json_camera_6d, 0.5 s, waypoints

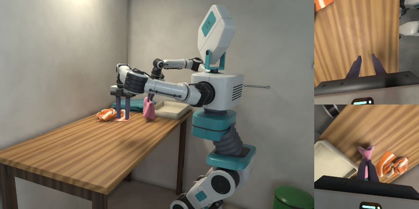R -53 -29 1634, -25 93 29, -92 -13 -36, 9. L -186 67 1290, -3 97 24, 93 12 -36, 40. Base. Camera 1290, 4 -97 -23
{"right": {"position": [-0.053, -0.029, 1.634], "rotation": [0.294, 0.353, -0.888, -0.924, -0.134, -0.359], "gripper": 0.009}, "left": {"position": [-0.186, 0.067, 1.290], "rotation": [0.375, -0.206, 0.904, 0.926, 0.120, -0.357], "gripper": 0.040}, "base": [0.000, 0.000, 0.000]}

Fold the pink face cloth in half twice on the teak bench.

{"right": {"position": [-0.064, -0.028, 1.629], "rotation": [0.045, 0.338, -0.940, -0.928, -0.334, -0.165], "gripper": 0.005}, "left": {"position": [-0.186, 0.067, 1.289], "rotation": [0.375, -0.206, 0.904, 0.926, 0.120, -0.357], "gripper": 0.040}, "base": [0.000, 0.000, 0.000]}
